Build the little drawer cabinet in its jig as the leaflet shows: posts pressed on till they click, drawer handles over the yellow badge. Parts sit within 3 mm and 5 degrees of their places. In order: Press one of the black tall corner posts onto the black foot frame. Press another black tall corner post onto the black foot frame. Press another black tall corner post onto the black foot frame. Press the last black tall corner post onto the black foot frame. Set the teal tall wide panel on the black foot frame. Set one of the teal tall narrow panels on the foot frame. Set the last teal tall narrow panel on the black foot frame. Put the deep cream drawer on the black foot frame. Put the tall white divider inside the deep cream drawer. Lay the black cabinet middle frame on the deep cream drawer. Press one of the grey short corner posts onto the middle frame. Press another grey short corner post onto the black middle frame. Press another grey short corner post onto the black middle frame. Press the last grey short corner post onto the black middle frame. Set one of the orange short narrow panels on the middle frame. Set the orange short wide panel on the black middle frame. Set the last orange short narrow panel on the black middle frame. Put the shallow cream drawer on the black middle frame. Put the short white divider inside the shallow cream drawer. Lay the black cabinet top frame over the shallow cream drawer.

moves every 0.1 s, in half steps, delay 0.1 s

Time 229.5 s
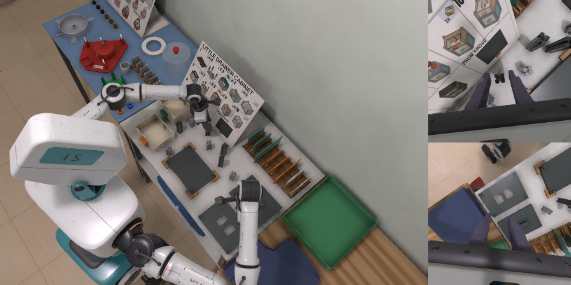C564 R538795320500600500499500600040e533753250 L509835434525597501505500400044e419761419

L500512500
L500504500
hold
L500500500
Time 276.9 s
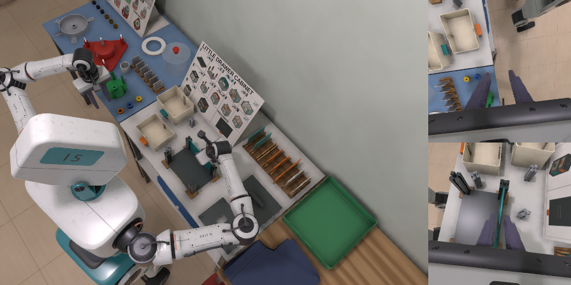C564 R501830397471589535576500565022e538763301 L397794433500600500424500435044e327751423

R540442514500524500500
R569458525500542502500
R600476535500562502500
R624486540500576500500
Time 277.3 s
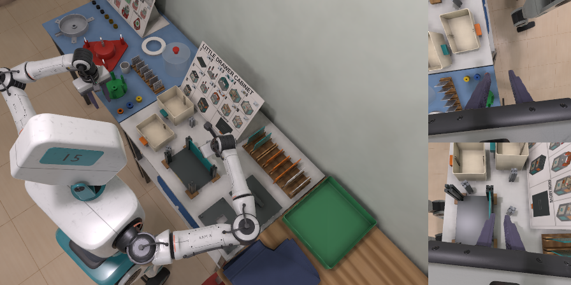C564 R509817400478589540587500549022e539757299 L397794433500600500424500435044e327751423

R637492543500584498500
R641494545500588498500e489480535
R639496543500588498500e483482550
R636496539500584498500e474482567
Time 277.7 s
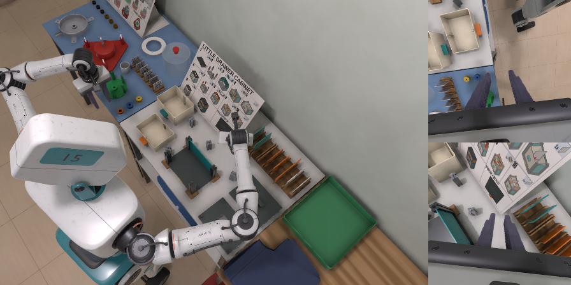C564 R538815409504589545599501489022e537754304 L397794433500600500424500435044e327750423

R624502532500576498500e469492575
R605506530502568496500e465508578
R578524521502552496500e467516570
R556538515500536498500
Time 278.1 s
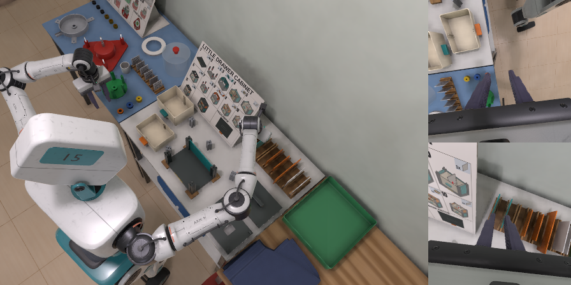C564 R567816417530589533573501432022e529754323 L397794433500600500424500435044e327751423

R531538509500518498500
R508532503500506498500
R500520500
hold
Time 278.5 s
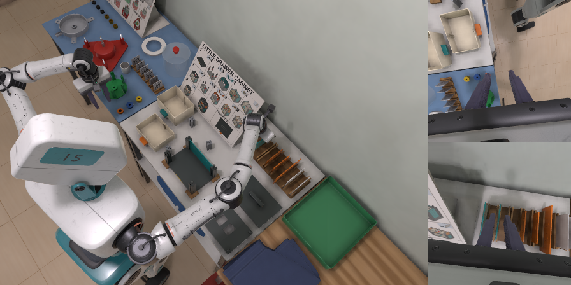C564 R573823419534589529564500423022e526757328 L398794433500600500424500435044e327751423

hold
hold
hold
R500508500
R500516500
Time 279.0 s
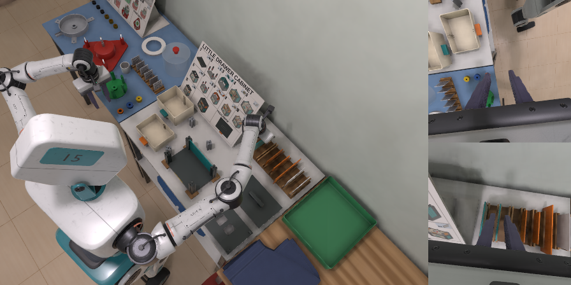C564 R573823419535589529564500424022e526757328 L397794433500600500424500435044e327751423

R500528500
R500536500
R500538500
R500536500
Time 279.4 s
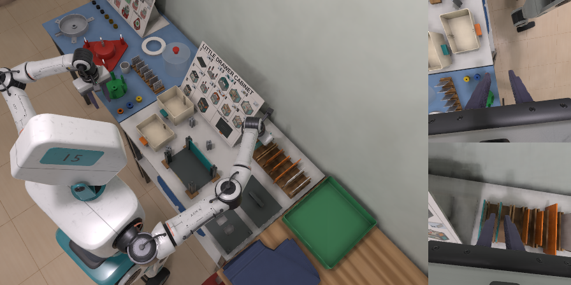C564 R573829419535589529564500424022e526760328 L397794433500600500424500435044e327751423

R500528500
R498522500
hold
R500502502
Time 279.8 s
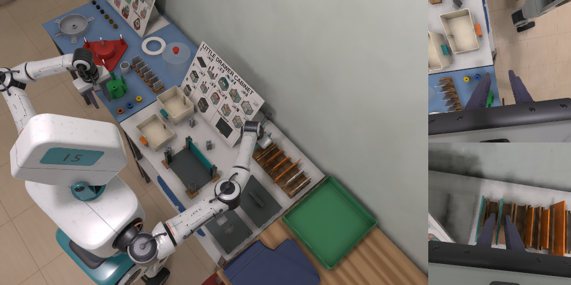C564 R573836419535589529564500424022e525764329 L397794433500600500424500435044e327751423

hold
R500500500
hold
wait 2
R500500500502500500478
